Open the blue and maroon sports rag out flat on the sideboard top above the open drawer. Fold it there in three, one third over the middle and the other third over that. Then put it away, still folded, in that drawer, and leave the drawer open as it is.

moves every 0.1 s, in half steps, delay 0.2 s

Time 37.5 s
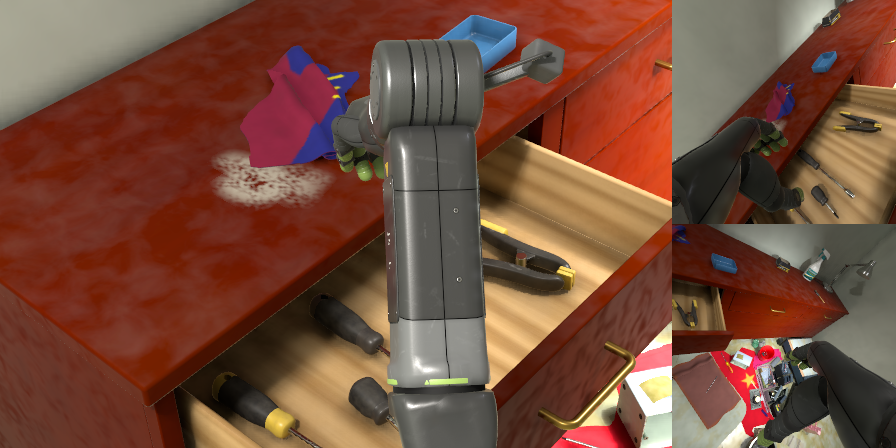C539 R635615448502600499494501600096t515488623i521606624m504606625r487607622l472604602e709596441 L504643452512598517539511409054t515487624i521419625m504418625r488418622l473414610e515649363

L441516581513470493500t500498500i500504500m500504500r500504500l500504500
L442518582513470493500t500498500m500502500l500503500
L445518581515472494500t500497499i500504499
L444516583515472494500t500499500i500501500
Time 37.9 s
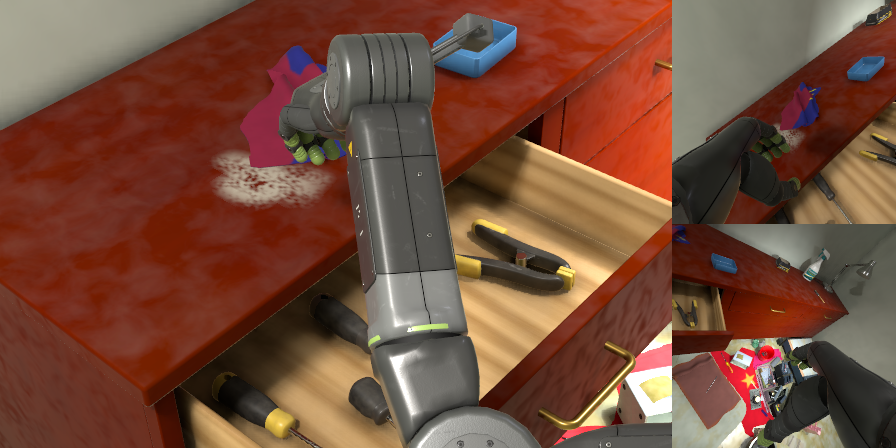C539 R635615448502600499494501600096t515488623i521606624m504606625r487607622l472604602e709596441 L491647470513595528557515420038t515479624i521427626m504427625r488427622l472424609e515642369

L444516583513470493500t500496500i500502500m500502500l500501500
L444518586513470493500t500501501i500499501m500501500e511468574
L444518583513470493500i500499500m500499500e518474585
L446520577513472493500m500499500
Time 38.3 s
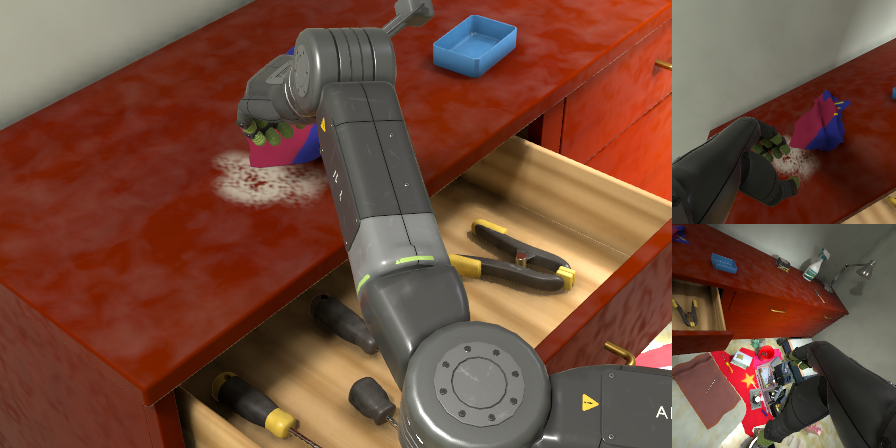C539 R635615448502600499494501600096t515488623i521606624m504606625r487607622l472604602e709596441 L479651487512592538573518434032t515476624i521430625m504429625r488428622l473426609e516634382

L465508546510482497500
L488500516
hold
hold
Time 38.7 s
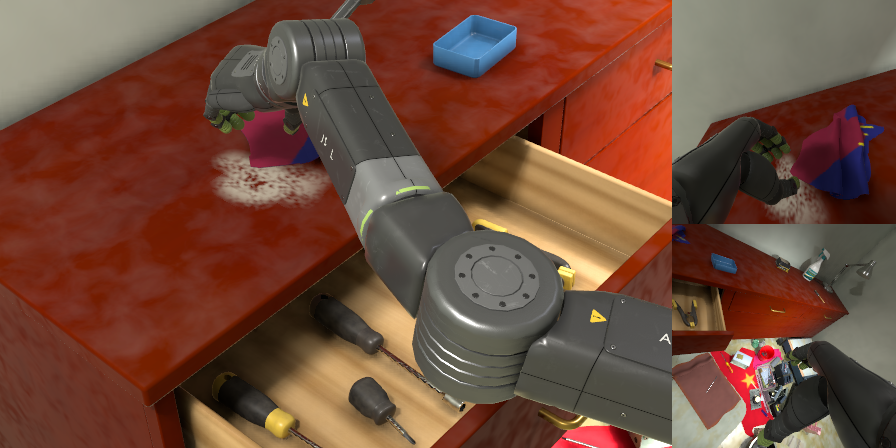C539 R635616448502600499494501600096t515488623i521606624m504606625r487607622l472604602e709595441 L470654500510588546583518447035t515478625i521429625m504428625r488428622l473426609e520631393

hold
hold
hold
L504494498
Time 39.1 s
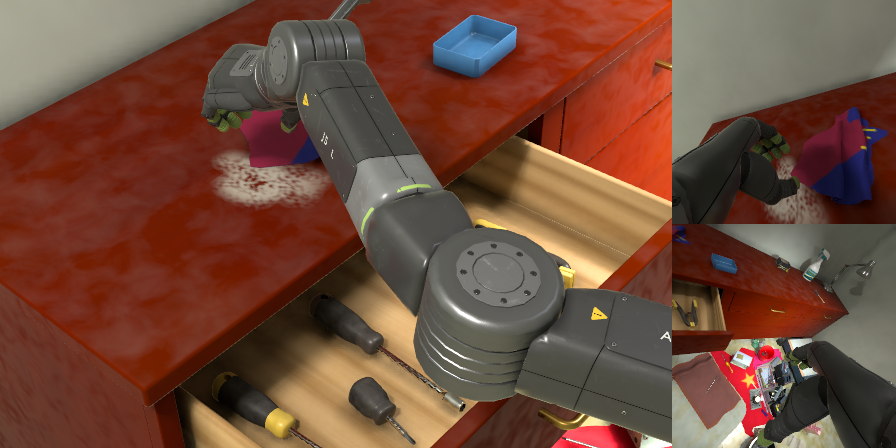C539 R635615448502600499494501600096t515488623i521606624m504606625r487607622l472604602e709595441 L470654500509588546583519447035t515478625i521429625m504428625r488428622l473426609e520631393

hold
hold
L504496498
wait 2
L507516533508504496500
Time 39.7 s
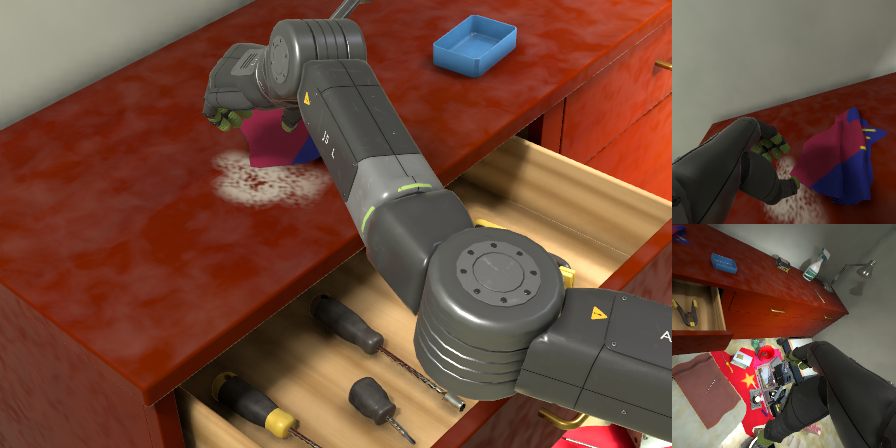C539 R635615448502600499494501600096t515488623i521606624m504606625r487607622l472604602e709595441 L470654500509588546583519447035t515478625i521429625m504428625r488428622l473426609e520631393

L512538567513508493500
L512550577515508494500
L505548562514506495500
L501542538508504496500
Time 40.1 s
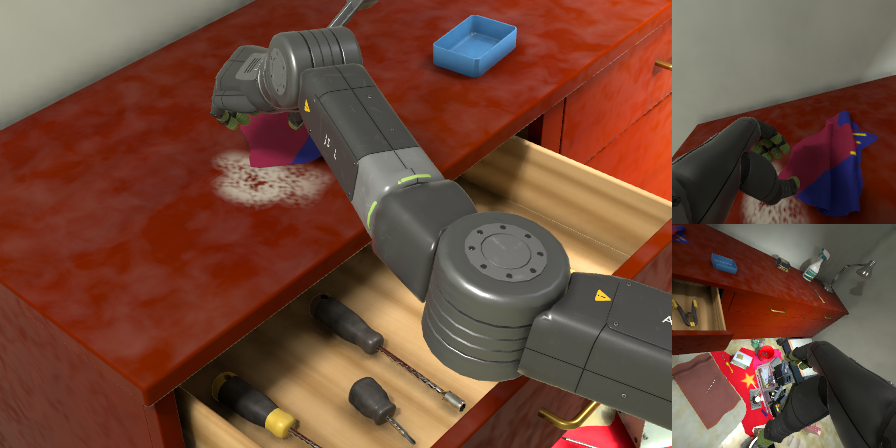C539 R635616448502600499494501600096t515488623i521606624m504606625r487607622l472604602e709596441 L472661511515585551581519445035t515478625i521429625m504428625r488428622l473426609e523632402

L497536518
L499522504
hold
hold
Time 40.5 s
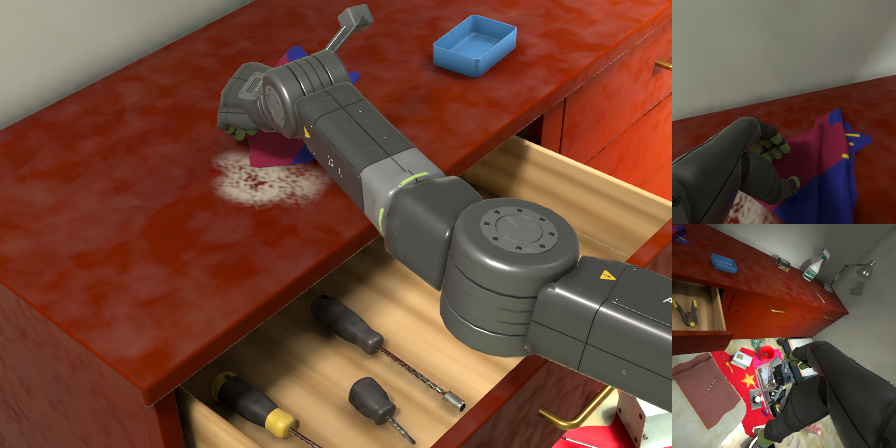C539 R635615448502600499494501600096t515488623i521606624m504606625r487607622l472604602e709595441 L471669517517582554580520444035t515478625i521429625m504428625r488428622l473426609e525636409

hold
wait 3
L505494496
hold
hold
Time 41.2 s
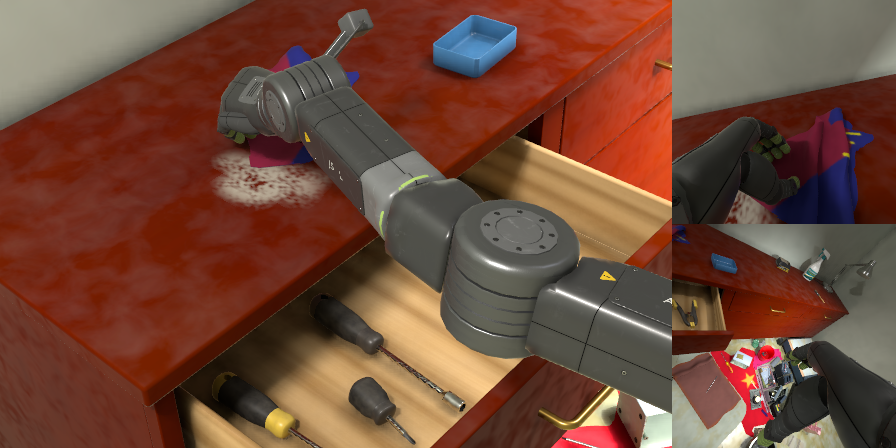C539 R635615448502600499494501600096t515488623i521606624m504606625r487607622l472604602e709595441 L471669517517582554580520444035t515478625i521429625m504428625r488428622l473426609e525636409

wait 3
L502498497
L502500497
hold
L504498498
L504498495
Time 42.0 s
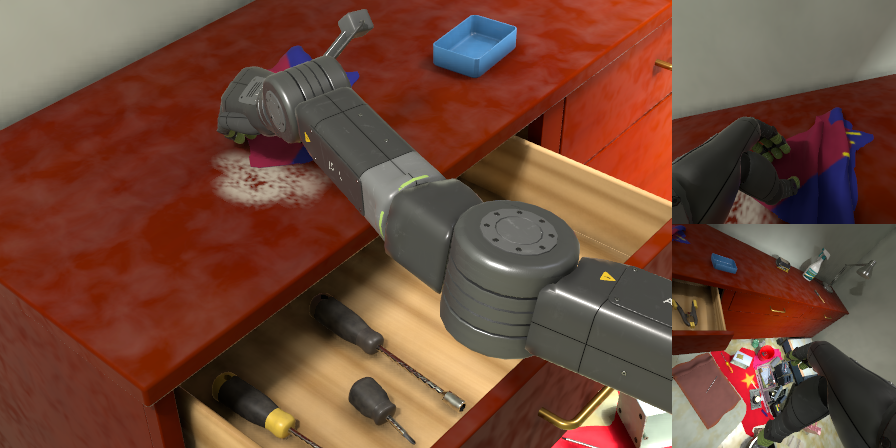C539 R635615448502600499494501600096t515488623i521606624m504606625r487607622l472604602e709595441 L471669517517582554581520444035t515478625i521429625m504428625r488428622l473426609e525637409

L493500487502496501500
L480500477502492501500
L465500463500488500500
L455500453500486500500t499500499
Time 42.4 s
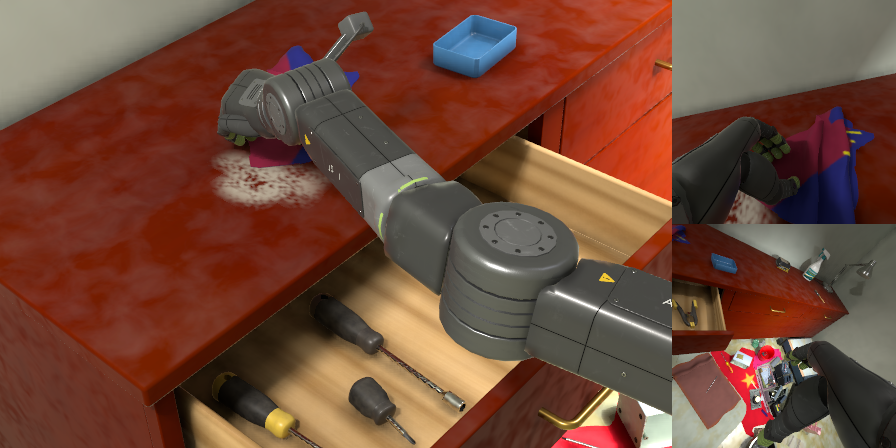C539 R635615448502600499494501600096t515488623i521606624m504606625r487607622l472604602e709595441 L470670516516582555581520446035t516478625i521429625m504428625r488428622l473426609e524637407

L449500445500482500500t498500499
L449498445499482502500
L451498445499482502500t497501500
L453498444500482500500t497501500
